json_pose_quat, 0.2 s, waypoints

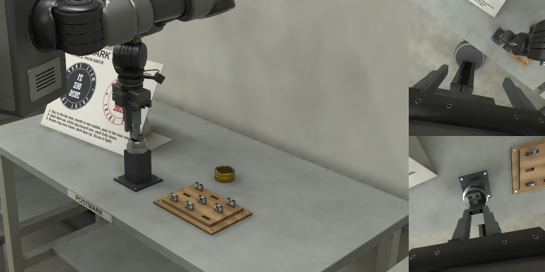R 389 -199 164, 0 0 -100, -39 -92 0, 24. L 313 -50 510, 0 0 -100, 0 -100 0, 110. Camera -1116 -1026 890, 85 35 -40, 38 -92 1
{"right": {"position": [0.389, -0.199, 0.164], "rotation": [0.000, -0.980, 0.200, 0.002], "gripper": 0.024}, "left": {"position": [0.313, -0.050, 0.510], "rotation": [0.001, -1.000, -0.001, 0.000], "gripper": 0.110}}

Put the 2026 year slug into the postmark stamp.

{"right": {"position": [0.390, -0.199, 0.162], "gripper": 0.022}}
